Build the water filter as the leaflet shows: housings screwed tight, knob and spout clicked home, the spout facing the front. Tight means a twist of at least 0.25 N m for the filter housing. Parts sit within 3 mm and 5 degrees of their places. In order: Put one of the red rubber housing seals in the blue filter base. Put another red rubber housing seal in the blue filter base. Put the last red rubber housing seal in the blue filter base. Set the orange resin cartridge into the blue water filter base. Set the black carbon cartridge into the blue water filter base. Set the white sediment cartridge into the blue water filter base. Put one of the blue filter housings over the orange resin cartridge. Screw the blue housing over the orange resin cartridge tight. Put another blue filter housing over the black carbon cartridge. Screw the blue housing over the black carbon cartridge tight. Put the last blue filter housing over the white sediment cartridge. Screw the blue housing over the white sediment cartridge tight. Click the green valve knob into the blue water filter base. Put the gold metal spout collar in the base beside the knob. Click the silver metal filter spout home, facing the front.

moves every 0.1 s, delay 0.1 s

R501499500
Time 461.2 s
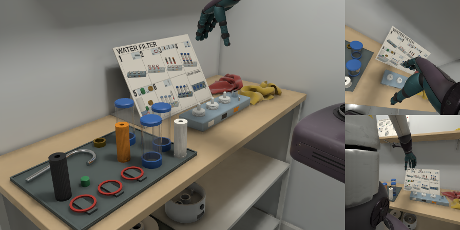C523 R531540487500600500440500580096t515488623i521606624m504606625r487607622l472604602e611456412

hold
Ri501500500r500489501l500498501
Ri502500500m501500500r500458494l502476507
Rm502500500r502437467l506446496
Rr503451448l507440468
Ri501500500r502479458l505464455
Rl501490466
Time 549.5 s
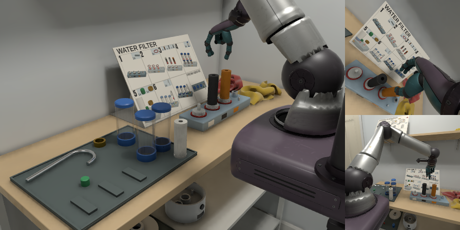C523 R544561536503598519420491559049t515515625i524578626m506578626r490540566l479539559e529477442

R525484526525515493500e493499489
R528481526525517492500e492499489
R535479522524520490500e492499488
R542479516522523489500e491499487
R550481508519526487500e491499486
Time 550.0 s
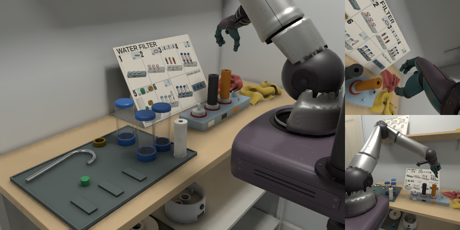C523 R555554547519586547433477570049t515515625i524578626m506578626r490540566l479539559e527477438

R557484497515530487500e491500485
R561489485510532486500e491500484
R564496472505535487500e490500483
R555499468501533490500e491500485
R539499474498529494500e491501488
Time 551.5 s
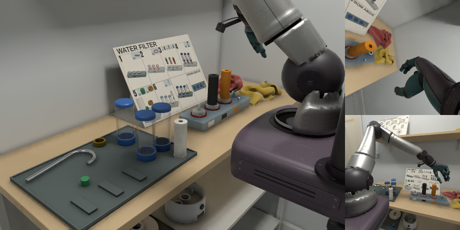C523 R578558530550587505502493600049t515515625i524578626m506578626r490540566l479539559e521476428

R454513495491494521500e500500499
R452510497493492521500e500499499
R453506498495491520500e500499500
R454502500497490519500e501499500
R456499501498489518500e501499499
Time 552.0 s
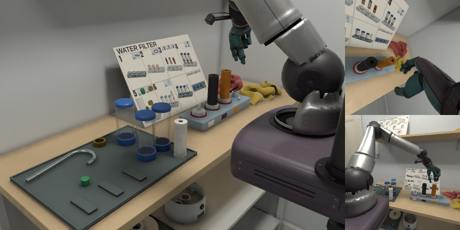C523 R559564528525597498493504600049t515515625i524578626m506578626r490540566l479539559e521477427

R460497502499489516500e501499500
R465495502500490514500e501500500
R470494502501492512500e500499500
R476495502502493510500e500500500
R481495501501495508500e500499500
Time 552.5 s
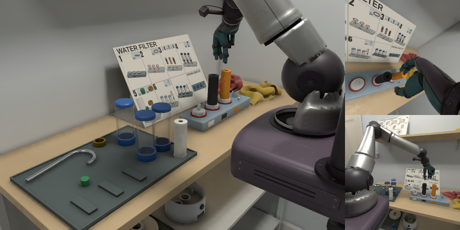C523 R544563529506600499479503598049t515515625i524578626m506578626r490540566l479539559e521476427

R488497500501496505500e501500500
R493497500
hold
hold
hold
R495503486500502501500
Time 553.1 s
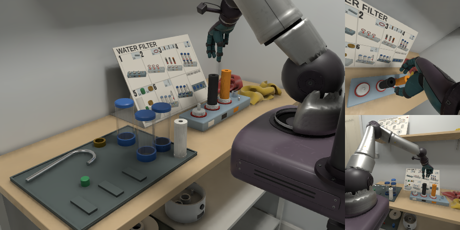C523 R539562529501600500475500597049t515515625i524578626m506578626r490540566l479539559e521476427

R489507471500505501500
R481512453500508501500e490495454
R477515442500510500500e486499442
R474517436500510500500e483505434
R473517433500511500500e481511428
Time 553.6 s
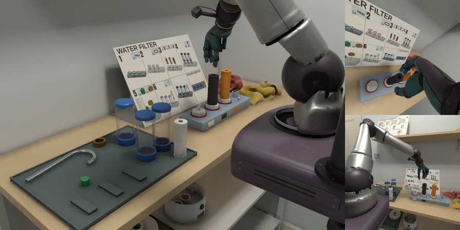C523 R534564518500600500481500598049t515515625i524578626m506578626r490540566l479539559e519475416

R472517432500511500500e479520424
R472517432500511500500e478530419
R472517432500511500500
R473517432500511500500
R473517432500511500500
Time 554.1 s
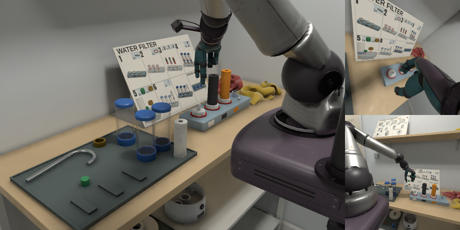C523 R523571492500600500496500600049t515515625i524578626m506578626r490540566l479539559e512482386

R473517432499511500500e498568409
R473517433499511500500
R474517435499511500500
R477520444500510500500
R483521456500508500500
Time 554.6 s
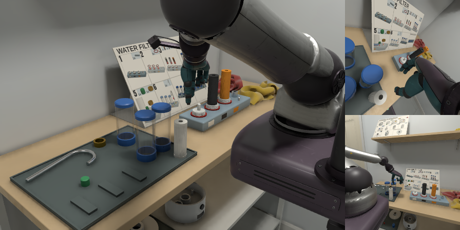C523 R512578465500600500510500599049t515515625i524578626m506578626r490540566l479539559e512507352

R490517472
R495510486499503500500
hold
hold
hold
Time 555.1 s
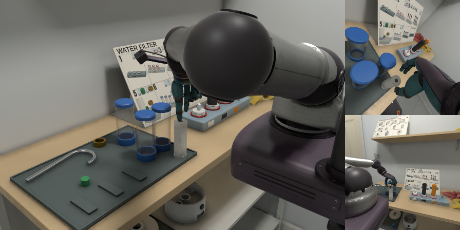C523 R508584454500600501518499598049t515515625i524578626m506578626r490540566l479539559e518520339

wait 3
R501500501
hold
hold
R502511501
R502521501e495506502
R502529501e493508503
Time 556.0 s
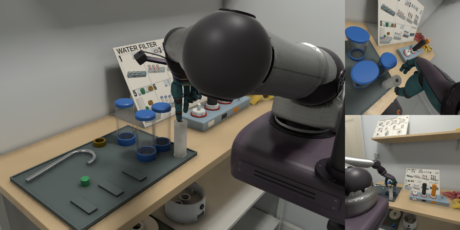C523 R508585454500600500518500598049t515515625i524578626m506578626r490540566l479539559e518519340

R501528501e493509503
R501520501e495507502
Re497504501
hold
R501501500
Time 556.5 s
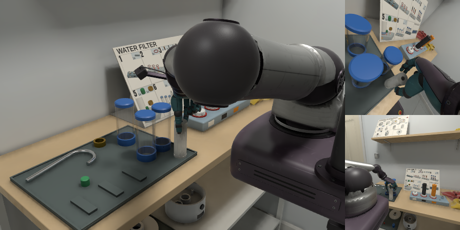C523 R508594454500600500518500598049t515515625i524578626m506578626r490540566l479539559e515522341

hold
hold
Rt500505500i500494500m500494500
hold
Rt500505500i500494500m500494500
Rt500505500i500494500m500494500
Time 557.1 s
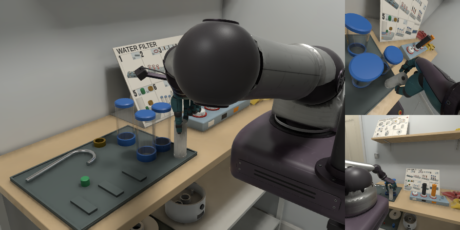C523 R508594454500600500518500598039t515519625i524573626m506573626r490540566l479539559e515522341

Rt500505500i500494500m500494500
Rt500501500i500493500m500494500
R502498501t500505499i500497499m500497499
R502490502499499501500t501514497i499495498m500495497r500500498l500500498
R503480505499497501500t502522494i499493497m500493496r500500497e502488503
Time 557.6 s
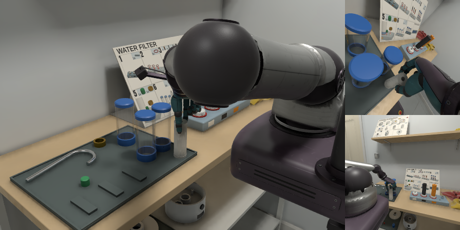C523 R508594454500600500518500598032t515520625i524567626m506568626r490540566l479539559e515522341

R505471513500492501500t502523494i499491497m499491496r500500497l501500497
R508466522500486500500i499489498m499490497r500500497
R511469531500480500500t502520495i498489497r500500497l501501498
R513475537500477500500r500500497l500500498
R514483540500476500500r500500497l500500498e505418567
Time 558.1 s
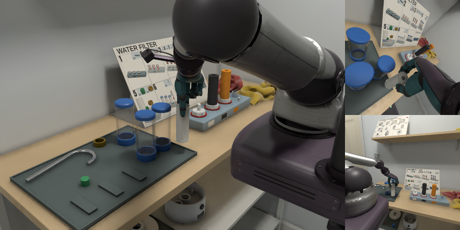C523 R509583460499600499502501600030t515523624i524568625m506568625r490540561l479540555e515510347

R515487541501475500500e513420576
R515490541501475500500r500501497l500501498e519428580
R515490541501475500500e523439580
R515491541501475500500e520455576
R515490541501474500500r499501499l500501499e515469570
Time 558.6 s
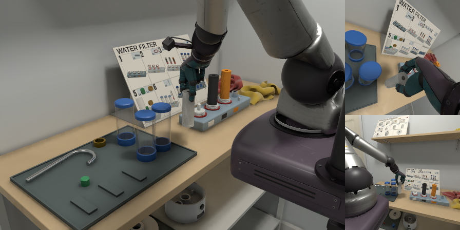C523 R514579476500600499470501595030t515523624i524568625m506568625r490541557l479540552e518480376

R514490541501474500500e509481565
R514490541501474501500e504489562
R514490541501474501500r500502499l500501499
R515490541501474501500
R515491541501474501500
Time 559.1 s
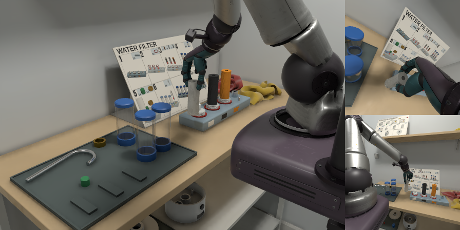C523 R519575492500600499440500580030t515523624i524568625m506568625r490542556l478542551e522472401

R515491540500475500500
R514492539500475500500e500512556
R513492537500476500500e501514553
R512497532500480501500e501515548
R510501525500484501500
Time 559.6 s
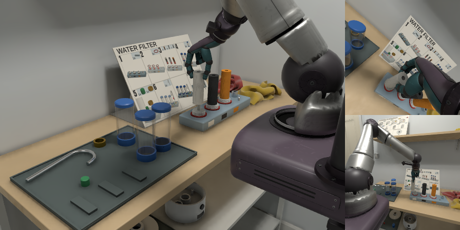C523 R523572508500600500417500555030t515523624i524568625m506568625r490543556l478542551e522475424

R508504516500490501500
hold
hold
hold
hold
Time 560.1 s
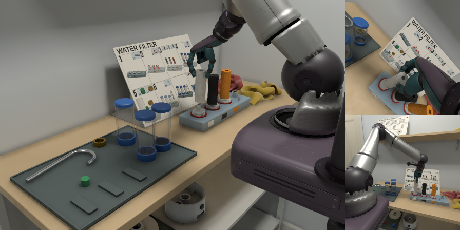C523 R526573513499600500411500545030t515523624i524568625m505568625r490543556l478542551e522478434

hold
hold
R500499499
hold
hold
R501499499
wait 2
R500505499t501520495
R499511498
R499516498
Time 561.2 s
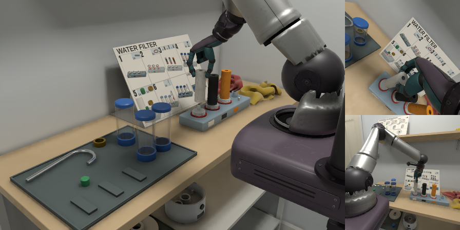C523 R525573513499600500411500545030t515523624i524568625m505568625r490543556l478542551e522478434

R499518498
R500518499
R501517499
R501512499
hold
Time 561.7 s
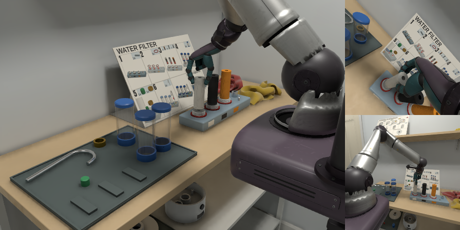C523 R525580512499600500411500545030t514523624i524567625m505568625r490543556l478542551e521481437

R501502499
hold
hold
Rt501510498i499494499m500495498
R501499500500501500500t501500500i500499500m500499500
R501498500t500498500i500502500m500502500
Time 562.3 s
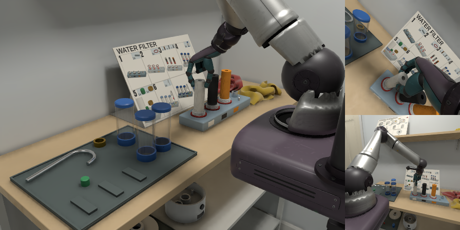C523 R525582512499600500411500545031t514522624i524568625m505568625r490543556l478542551e521481438

R500496499t500497500i500504500m500504500e497500495
R496486493500499500500t500491500i500512500m500512500r500499502l500499501e499494486
R491476484500498500500t500483500i500519500m500520500r500497503l501498505e502486474
R481474469500496500500t501487500m501515500r500499505l500499503e505478460
R472479455500494500500t501494500i500508500r500499503l501499505e507475450
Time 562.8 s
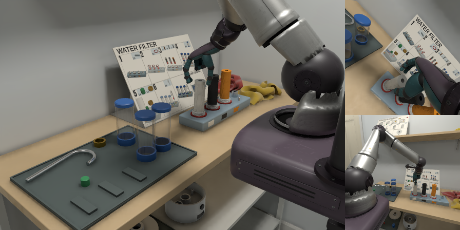C523 R523577510500600500411500545061t514508625i524584626m506585626r490541558l478540554e520480434

R464487444500493500500r500500502l501499504e509476444
R460493439500492500500r500500502e512478443
R459496437500492500500r500500502l500499502e515480444
R460498436500491500500r500500502e519481447
R460498437500491500500r500500502l500500501e523483451
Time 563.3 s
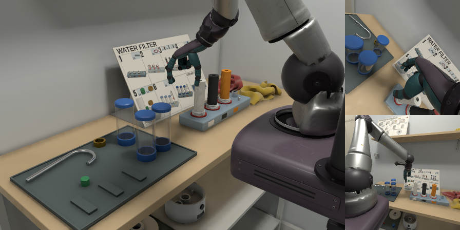C523 R509573489500600500407500536068t515505625i524589626m506588626r490541563l478539559e524471414

R461499439500492500500r500500502e524485456
R466503447500493500500r500500502e519490465
R473507457500494500500e512495476
R484508472
R492505485
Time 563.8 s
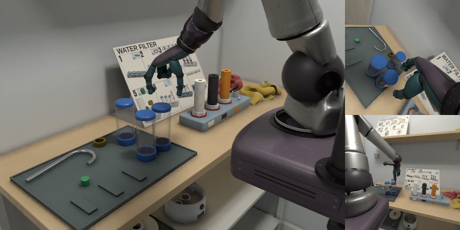C523 R495574467500600500404500527068t515505625i524589626m506588626r490541565l478539559e532466398

hold
hold
R501499500
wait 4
R502499501
hold
hold
hold
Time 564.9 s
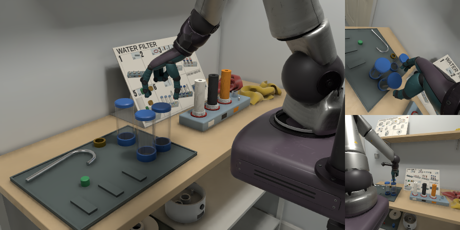C523 R494575465500600500403500526068t515505625i524589626m506588626r490541565l478539559e533465396

hold
R501510500
R501521500
R501529499499500500500
R501529500
R501521500
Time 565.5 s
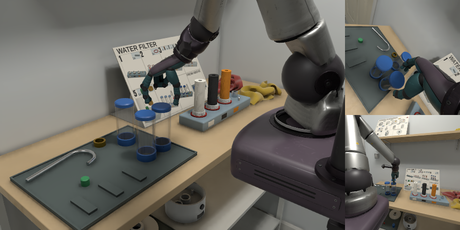C523 R494581465500600500403500526068t515505625i524589626m506588626r490541565l478539559e529467398

hold
hold
hold
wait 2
Rt500504500i500497500m500495500
hold
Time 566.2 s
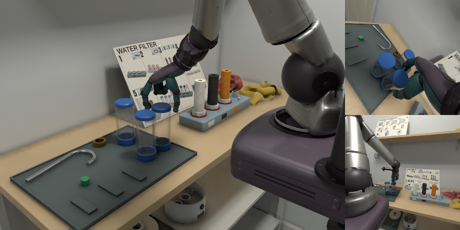C523 R494585465500600500403500526068t515505625i524589626m506588626r490541565l478539559e524470401

Rt500504500i500497500m500495500
Rt500504500i500496500m500495500
Rt500504500m500495500
Rt500504500i500496500m500495500
Rt500499500i500496500m500499500
